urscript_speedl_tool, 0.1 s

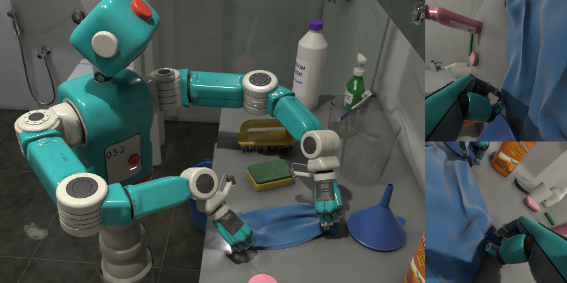R 62 645 559, 15 98 15, 73 0 -68, 0, tips 12 25 80, 11 37 81, 4 29 43, -6 27 39, -14 26 35. L 240 630 599, 36 93 -10, 28 0 96, 0, tips 10 -26 80, 12 -37 81, 4 -29 42, -6 -28 37, -14 -28 34. Camera 654, 0 58 82, 100 -1 0

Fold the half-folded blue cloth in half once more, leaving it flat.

speedl(in_tool([-0.004, -0.001, -0.002, 0.00, 0.00, 0.00]), a=5) # right
rq_move(255) # right
set_thumb([0.006, 0.015, -0.003]) # right
set_index([-0.001, -0.013, -0.007]) # right
set_middle([0.000, 0.010, -0.002]) # right
set_ring([-0.006, 0.017, -0.015]) # right
set_little([-0.003, 0.018, -0.003]) # right
speedl(in_tool([0.000, 0.000, 0.000, 0.00, 0.00, 0.00]), a=5) # left
rq_move(255) # left
set_thumb([0.000, 0.000, 0.000]) # left
set_index([0.000, 0.000, 0.000]) # left
set_middle([0.000, 0.000, 0.000]) # left
set_ring([0.000, 0.000, 0.000]) # left
set_little([0.000, 0.000, 0.000]) # left
